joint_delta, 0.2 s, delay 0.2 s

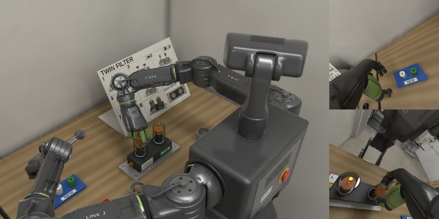R joints 87 10 -97 59 -55 97 65, 461 -32 957, 0 1 -100, -96 28 0, 42, tips 16 18 124, 24 74 125, 6 75 125, -10 41 58, -21 40 53. L joints 87 63 -94 108 53 -64 65, 528 305 970, 0 0 -100, -99 -17 0, 47, tips 15 -16 124, 24 -78 125, 6 -77 125, -10 -40 66, -22 -39 60. Torso joints 453. Base. Camera -261 610 1862, 53 -57 -62, -73 -69 1

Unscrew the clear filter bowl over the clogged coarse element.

R532380425465371654074486t499517497i499492499m500492499r500501498l500502498 L498500499502497501503501t500500500i500500500m500500500r500500501l501500500 T502 B500500500
